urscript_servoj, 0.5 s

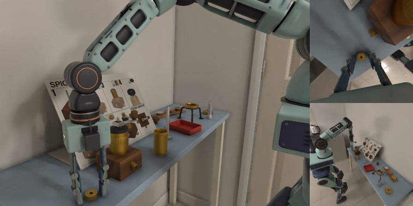R joints -14 61 36 89 -46 45 -86, 461 337 23, 0 0 -100, -42 -91 0, 44. Torso joints 392. Base. Camera 72 635 357, 54 -81 -23, -83 -56 1
servoj([-0.2435, 1.0734, 0.6219, 1.5546, -0.8069, 0.7894, -1.5034])
rq_move(174)
set_torso([0.392])
set_base([0.000, 0.000, 0.0000])

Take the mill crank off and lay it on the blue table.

servoj([-0.1979, 0.9288, 0.6395, 1.6063, -0.6948, 0.8458, -1.3613])
rq_move(168)
set_base([0.000, 0.000, -0.0001])
